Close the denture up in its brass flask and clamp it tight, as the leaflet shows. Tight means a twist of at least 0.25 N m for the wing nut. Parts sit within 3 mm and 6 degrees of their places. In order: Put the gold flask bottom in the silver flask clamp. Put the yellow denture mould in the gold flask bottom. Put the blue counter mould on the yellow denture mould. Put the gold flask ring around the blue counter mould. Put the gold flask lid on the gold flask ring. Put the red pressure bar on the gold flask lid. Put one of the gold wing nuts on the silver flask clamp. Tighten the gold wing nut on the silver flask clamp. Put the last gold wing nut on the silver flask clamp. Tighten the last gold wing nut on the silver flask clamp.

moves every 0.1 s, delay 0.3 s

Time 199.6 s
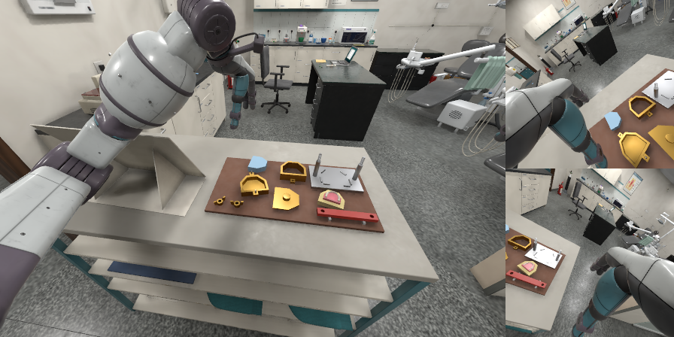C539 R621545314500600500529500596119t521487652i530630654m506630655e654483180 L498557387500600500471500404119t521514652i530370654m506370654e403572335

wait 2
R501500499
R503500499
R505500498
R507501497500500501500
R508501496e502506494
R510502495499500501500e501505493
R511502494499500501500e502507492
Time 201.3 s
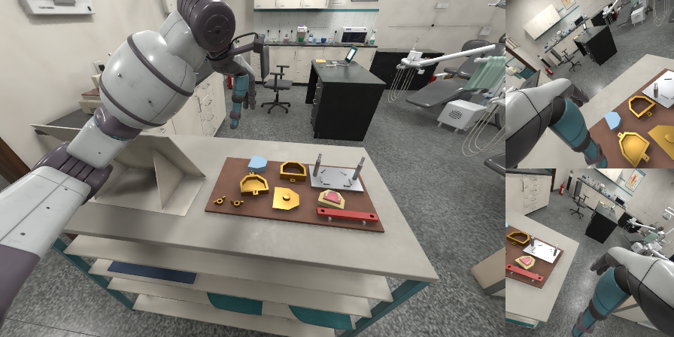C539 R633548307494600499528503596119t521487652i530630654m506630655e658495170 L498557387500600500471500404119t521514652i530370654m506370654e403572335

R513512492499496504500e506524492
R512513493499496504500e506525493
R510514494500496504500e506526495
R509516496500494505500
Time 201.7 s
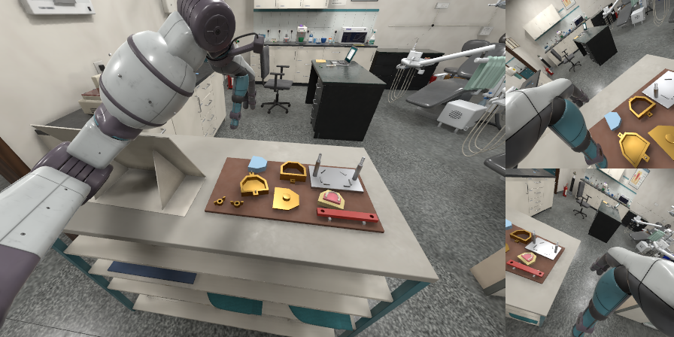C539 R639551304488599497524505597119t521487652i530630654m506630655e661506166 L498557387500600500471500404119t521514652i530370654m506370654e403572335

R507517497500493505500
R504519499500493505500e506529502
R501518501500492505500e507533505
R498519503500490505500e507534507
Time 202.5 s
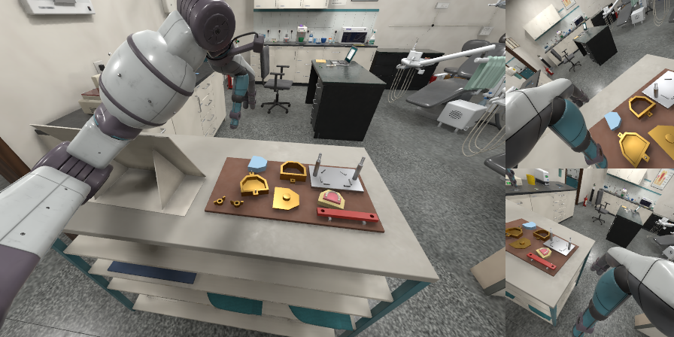C539 R642565302475597494502506600119t521487652i530630654m506630655e666531167 L498557386500600500471500404119t521514652i530370654m506370654e403572335

R484516515503486504500e505530522
R481515516503486504500e504526526
R477515518503484504500e504525530
R475513520504484504500e502524532
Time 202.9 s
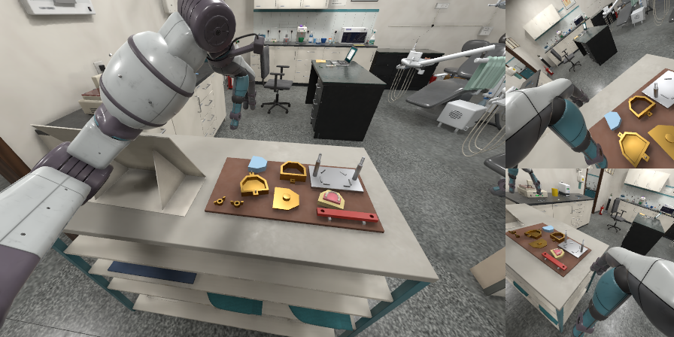C539 R637574306469595492483502599119t521487652i530630654m506630655e668545175 L498558387500600500471500404119t521514652i530370654m506370654e403572335

R474511521504484503500e501521533
R473510520504483503500e501514533
R470508521505483502500e500513538
R469505522506483502500e499509537
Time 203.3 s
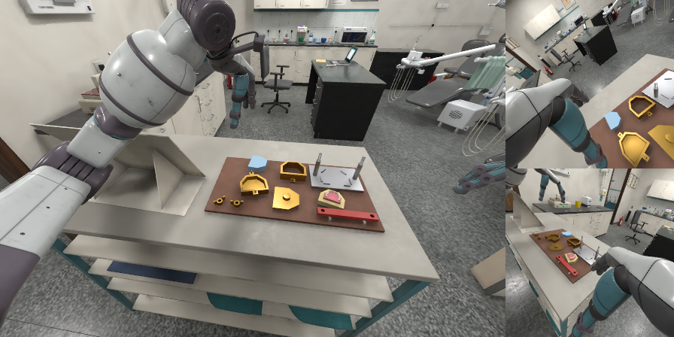C539 R628579314466594490461496592119t521487652i530630654m506630655e669555189 L498557387500600500471500404119t521514652i530370654m506370654e403572335

R468504522505482501500e498506539
R467503521505482501500e497504540
R467501521506483500500e496500539
R467499520506483500500e495496538
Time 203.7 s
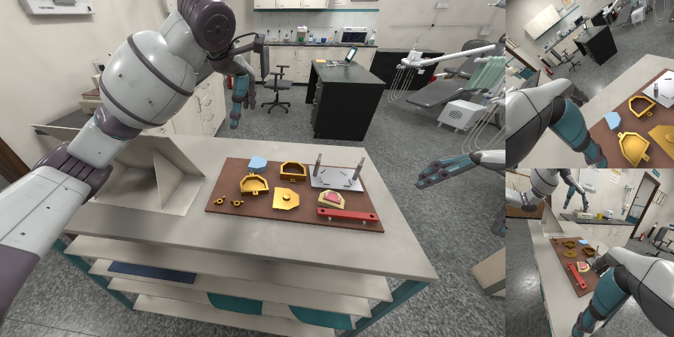C539 R615582323466593488439488578119t521487652i530630654m506630655e669558205 L498557387500600500471500404119t521514652i530370654m506370654e403572335

R467497518506483499500e493494541
R467497517505483499500e493492538
R468497517505483499500e492489538
R469496516505484498500e491486537
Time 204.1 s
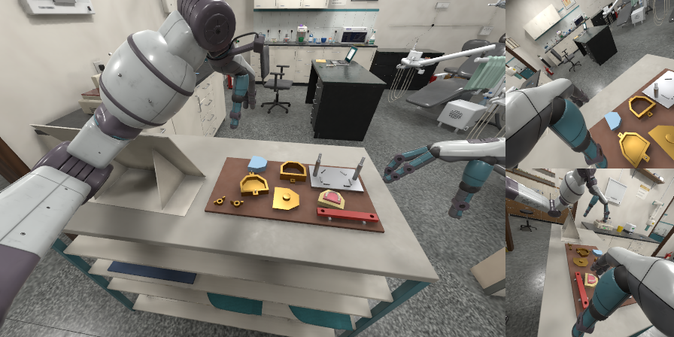C539 R601583332470594487421482558119t521487652i530630654m506630655e667558222 L498557387500600500471500404119t521514652i530370654m506370654e403572335

R470494515506484498500e490483535
R472494513505485497500e489482534
R474494512505486497500e489481531
R476495511505486497500e489479528
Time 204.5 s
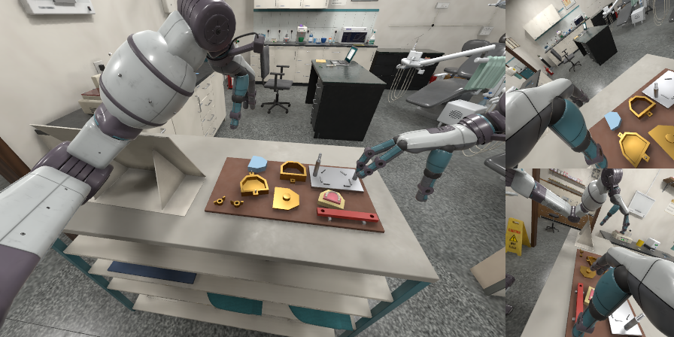C539 R587581339475596488408481535119t521487652i530630654m506630655e663552238 L498557387500600500471500404119t521513652i530370654m506370654e403572335

R477493510505487497500e488477527
R479494509504488497500e488478525
R481494508504488497500e487477524
R483494508504489496500e487478522
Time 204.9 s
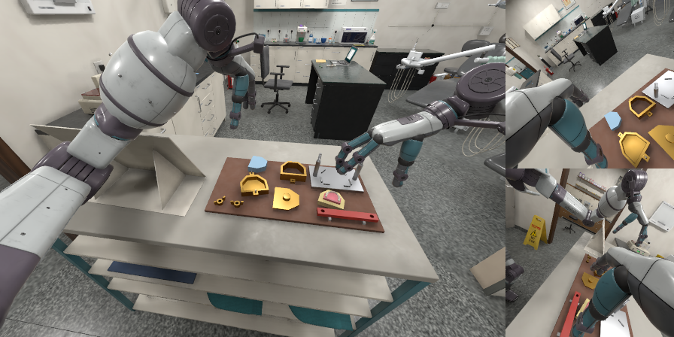C539 R577579344482598490402483513119t521487652i530630654m506630655e658543251 L498557387500600500471500404119t521514652i530370654m506370654e403572335

R485493508503490496500e487478520
R487496506503490497500e488479517
R488494506503491497500e488478515
R489494505503492497500e488478514
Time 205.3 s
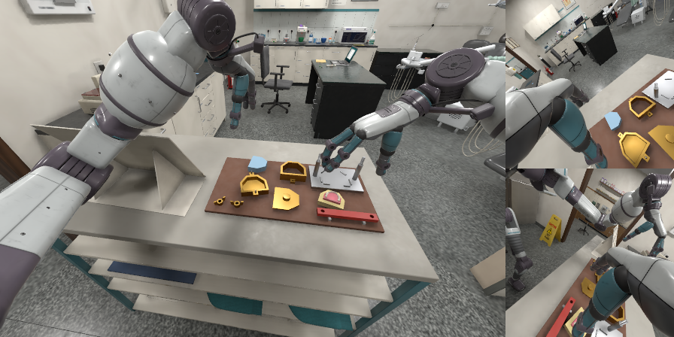C539 R569576348489599494401488495119t521487652i530630654m506630655e653534260 L498557387500600500471500404119t521514652i530370654m506370654e403572335

R491495504502493497500e489481512
R492495504502493497500e491484510
R493495504502494497500e490484509
R494497503502495497500e491485508
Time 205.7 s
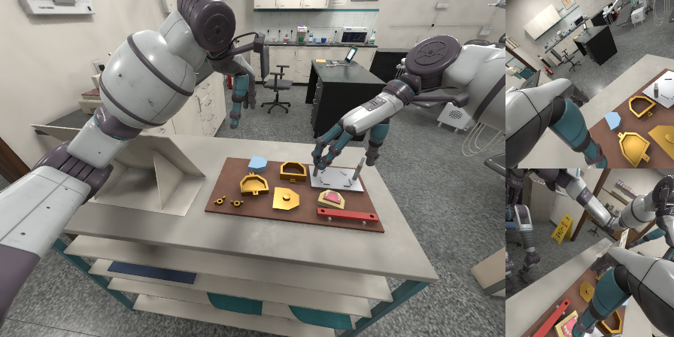C539 R564574350494600496402493482119t521487652i530630654m506630655e648525266 L498557387500600500471500404119t521514652i530370654m506370654e403572335

R496496503502496498500e493486505
R497497502501496498500e493490506
R497497502
R498497502501498499500e496491502
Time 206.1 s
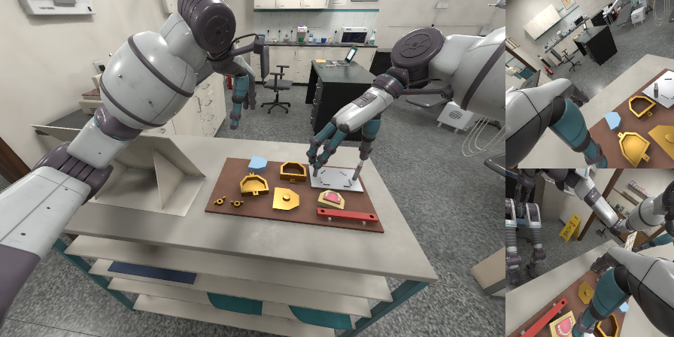C539 R562573352498600499404498474119t521487652i530630654m506630655e644519269 L498558387500600500471500404119t521514652i530370654m506370654e403572335

R499499501
hold
R499500500500499500500
hold
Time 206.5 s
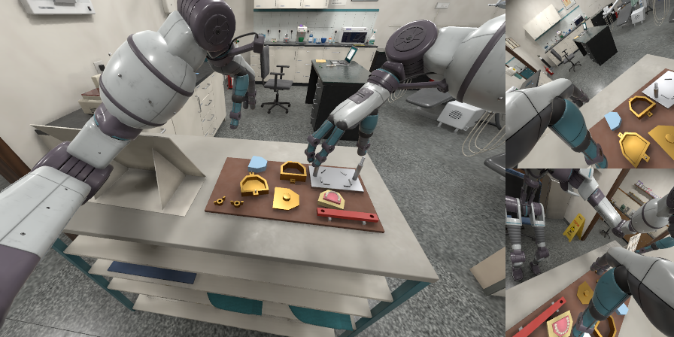C539 R561571353500600500405500470119t521487652i530630654m506630655e642515270 L498557387500600500471500404119t521513652i530370654m506370654e403572335

hold
hold
R492505503500498500500t500501500i500499500m500499500 L491497503e487491497
R483511507500496500500t500504501i500496501m500495500 L480494506e475482493
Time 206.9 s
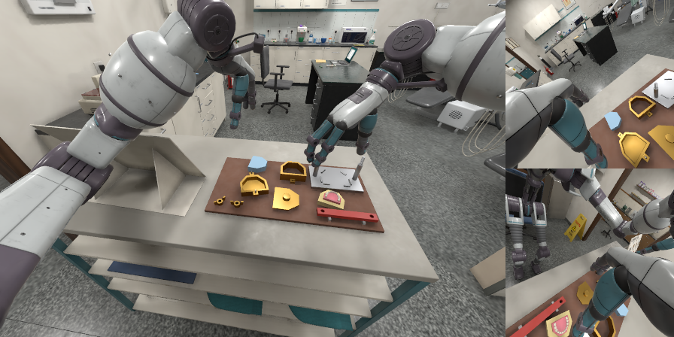C539 R561571353500600500405500469119t521487652i530630654m506630655e642516271 L498557387500600500471500404119t521514652i530370654m506370654e403572335

R470519513500493499500t500504501i500495501 L465490511e468484488
R459524517500491499500t500505501i500497501m500499500 L456489513e468490485
R452529519500489500500t500502501m500498500 L452488514
R451530519500489500500e460516539 L453488514
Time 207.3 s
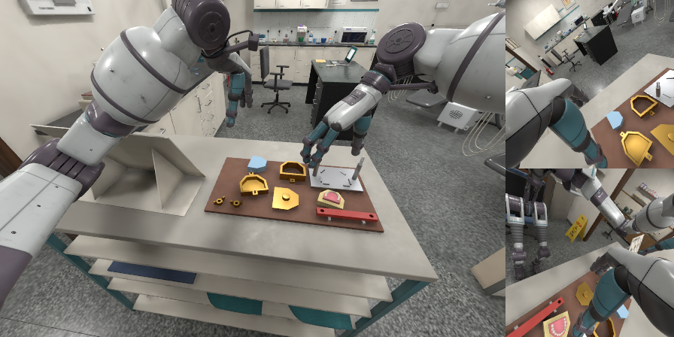C539 R556574355500600500406500465118t521489653i530627654m506627654e637517277 L492556388499600500471500404119t521514652i530370654m506370654e394567332

R452531519500489500500e456515538 L454487514
R452530519501488500500e453516536 L454486513
R452530519501488500500e451517533 L452485513
R452530519501489500500e448517531 L452485513
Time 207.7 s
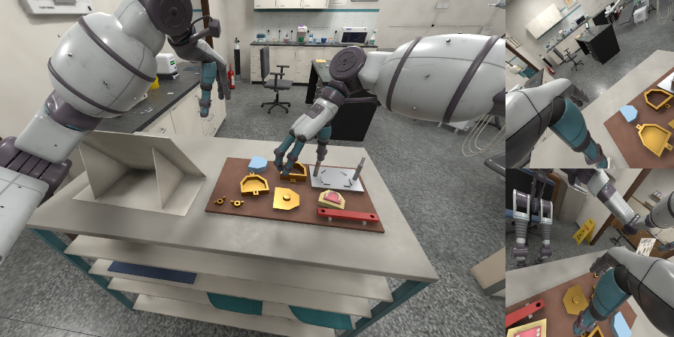C539 R536586362500600499413500451113t522491653i530625655m506625654e620523294 L473550394500600500471500404119t521514652i530370654m506370654e382564325

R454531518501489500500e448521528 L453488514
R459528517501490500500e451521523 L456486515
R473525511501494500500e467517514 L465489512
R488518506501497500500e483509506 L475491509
